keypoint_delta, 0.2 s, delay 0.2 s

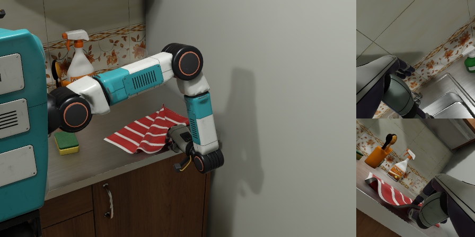R -4 1055 1478, -37 71 60, -37 -71 60, 0, tips 16 40 121, 17 53 120, 6 35 84, -8 31 76, -18 31 68. L -615 777 1558, 0 100 0, 53 0 -85, 93, tips 15 10 122, 21 -103 119, 4 -105 123, -13 -106 119, -28 -102 98. Camera 1086, 2 54 84, 100 -3 0

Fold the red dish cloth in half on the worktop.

Rt505535480i508467479m500498494r500498495l502498493 L500500500
